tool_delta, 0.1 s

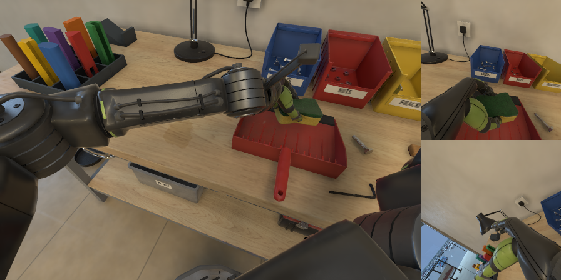R 31 -21 340, -95 4 30, 30 3 95, 96, tips 15 -12 123, 21 106 124, 4 106 125, -13 107 122, -28 104 102. L 197 308 366, 72 70 4, 1 5 -100, 45, tips 15 -15 125, 24 -74 126, 6 -76 126, -10 -41 65, -22 -40 58. Camera 396, 0 76 65, 100 0 0

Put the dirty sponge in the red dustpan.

R500500500500500500500 L481501517500499500486t500495500i500502500m500504499r500500499l501500499
